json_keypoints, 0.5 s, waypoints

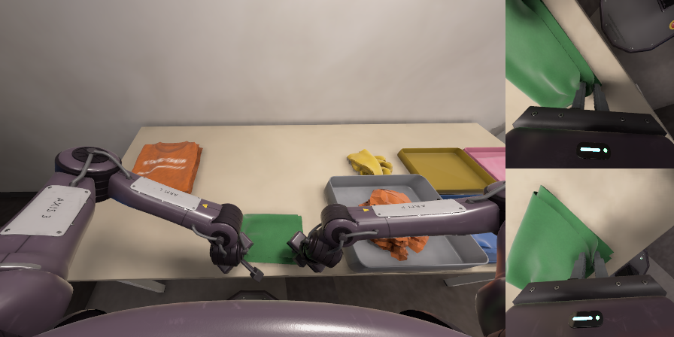R 304 -153 24, 21 7 -98, -69 -70 -20, 15. L 302 46 23, 21 -7 -98, -69 69 -20, 14. Base. Head 0 50. Camera 132 -1 679, 64 0 -77, 0 -100 0
{"right": {"points": [279.0, -161.4, 141.4, 315.8, -140.9, 27.7, 291.8, -165.3, 20.9]}, "left": {"points": [276.5, 53.5, 139.8, 290.0, 57.6, 19.4, 313.8, 33.7, 26.2]}, "base": [0.0, 0.0, 0.000], "head": [0.001, 0.874]}

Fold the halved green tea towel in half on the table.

{"right": {"points": [276.4, -162.4, 142.0, 315.5, -139.7, 28.9, 286.8, -168.8, 20.8]}, "left": {"points": [274.6, 55.1, 139.6, 285.4, 61.9, 18.4, 314.8, 32.4, 26.8]}, "base": [0.0, -0.1, 0.000]}
